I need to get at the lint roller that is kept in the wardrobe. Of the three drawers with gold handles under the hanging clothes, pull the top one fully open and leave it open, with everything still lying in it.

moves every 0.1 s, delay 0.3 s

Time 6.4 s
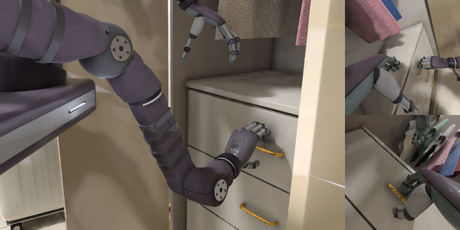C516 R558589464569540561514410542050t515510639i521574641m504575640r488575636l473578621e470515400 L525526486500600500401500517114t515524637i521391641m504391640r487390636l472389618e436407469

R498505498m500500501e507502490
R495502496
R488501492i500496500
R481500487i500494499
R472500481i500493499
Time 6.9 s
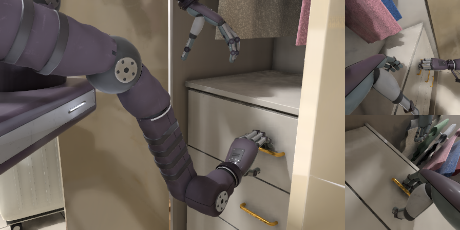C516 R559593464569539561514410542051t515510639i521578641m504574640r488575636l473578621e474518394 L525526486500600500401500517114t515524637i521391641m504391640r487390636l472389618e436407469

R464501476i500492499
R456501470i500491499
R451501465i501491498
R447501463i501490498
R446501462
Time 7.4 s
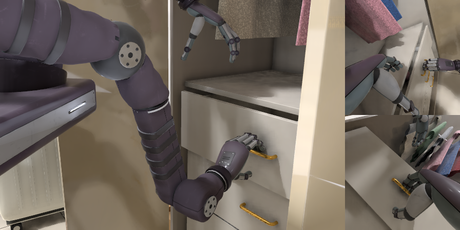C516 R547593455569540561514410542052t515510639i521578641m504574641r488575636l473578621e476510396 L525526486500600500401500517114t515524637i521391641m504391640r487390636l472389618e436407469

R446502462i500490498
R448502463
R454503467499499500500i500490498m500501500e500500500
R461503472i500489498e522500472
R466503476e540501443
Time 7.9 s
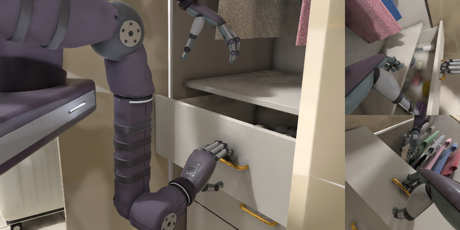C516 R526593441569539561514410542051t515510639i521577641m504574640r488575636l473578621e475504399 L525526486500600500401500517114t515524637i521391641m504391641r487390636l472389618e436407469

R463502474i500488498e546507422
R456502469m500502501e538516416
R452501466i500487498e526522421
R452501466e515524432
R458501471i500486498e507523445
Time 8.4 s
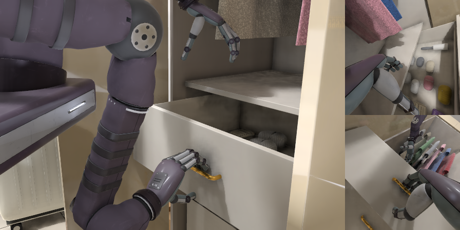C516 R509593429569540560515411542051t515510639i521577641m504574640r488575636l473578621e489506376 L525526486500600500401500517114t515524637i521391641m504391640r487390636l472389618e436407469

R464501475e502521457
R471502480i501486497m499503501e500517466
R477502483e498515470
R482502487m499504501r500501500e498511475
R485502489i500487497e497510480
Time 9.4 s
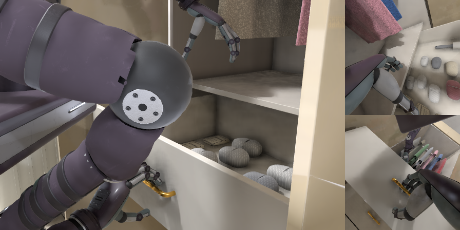C516 R486593412569540560515411542053t515510639i521578641m503577641r488575636l473578621e493518343 L525526487500600500401500517114t515524637i521391641m504391640r487390636l472389618e436407469

Rt500498500i500484495m500501499r500502500l500502500
R494501496t500486500i500496497m500513499r500514500l500514500
R496498498t500485500i500499498m500514500r500514500l500515500e500500494
R496493498502499497500i500500498e499503486
R496488498504499494500i500499499m500506501r500506500e497506479
R494484494505496493500i500501499m500505500e498502476
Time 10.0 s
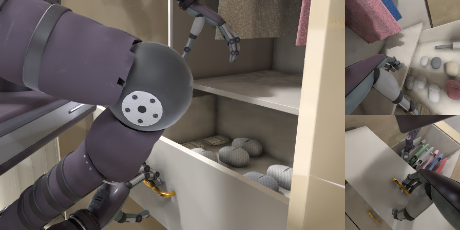C516 R485593412569540560515411543066t514500640i521581640m504583640r488583636l473587621e492518342 L525526486500600500401500517114t515524637i521391641m504391640r487390636l472389618e436407469

R491482490505490494500i500505500m500501500r500501500e499495474
R488482487504485495500i500507501m500499500r500499500e501487473
R485483486504483496500i500506501e501485473 L499499499
R484484485504483496500i500504501e500485473
R484485484504484496500e499486473
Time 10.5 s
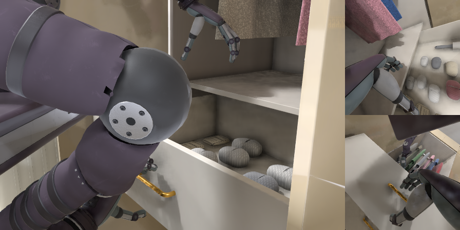C516 R483586411567532567505408538078t515494639i521584639m504591640r488591636l473593621e492517331 L525526486500600500401500517114t515524637i521391641m504391640r487390636l472389618e436407470

R486488486503486497500e498488476
R489492490503489498500e497494481
R493495494502493499500e498496488
hold
hold
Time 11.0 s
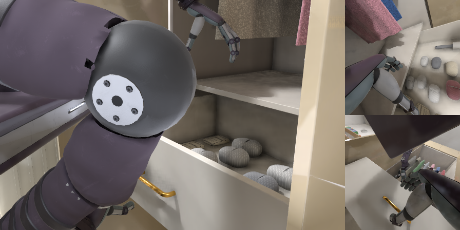C516 R475579405550525583491406533080t515494639i521589641m504590640r488590636l473593621e491511320 L525526486500600500401500517114t515524637i521391641m504391640r487390636l472389618e436407470

hold
hold
hold
hold
R499500500
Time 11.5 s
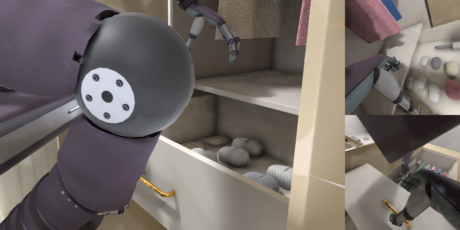C516 R474578404546523586489406531080t515494639i521589641m504590640r488590636l473593621e491511318 L525526486500600500401500517114t515524637i521391641m504391640r487390636l472389618e436407469

hold
hold
hold
hold
hold
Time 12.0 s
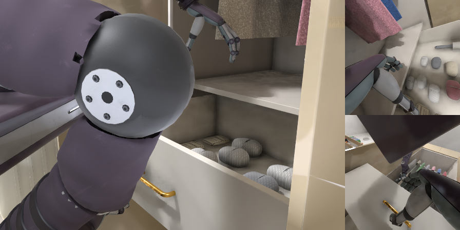C516 R474579404546523586489406531080t515494639i521589641m504590640r488590636l473593621e491511318 L525526486500600500401500517114t515524637i521391641m504391640r487390636l472389618e436407469

done
